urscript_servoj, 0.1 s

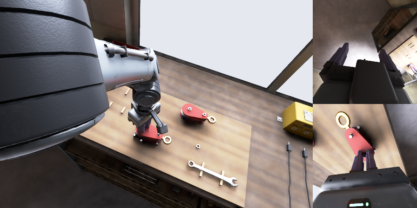R joints 22 119 -65 108 -44 15 50, 205 -650 75, 1 0 -100, -68 74 0, 14. L joints 129 -3 -115 66 -84 46 153, 527 -7 349, 0 0 -100, 0 -100 0, 94. Torso joints 547. Camera -86 -631 632, 57 -10 -82, -5 -99 9
servoj([0.3794, 2.0809, -1.1335, 1.8785, -0.7695, 0.2636, 0.8660]) # right
rq_move(218) # right
servoj([2.2515, -0.0572, -2.0086, 1.1548, -1.4583, 0.8052, 2.6732]) # left
rq_move(0) # left
set_torso([0.547])

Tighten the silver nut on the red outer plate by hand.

servoj([0.3986, 2.0790, -1.1443, 1.8791, -0.7796, 0.2587, 0.9643]) # right
rq_move(235) # right
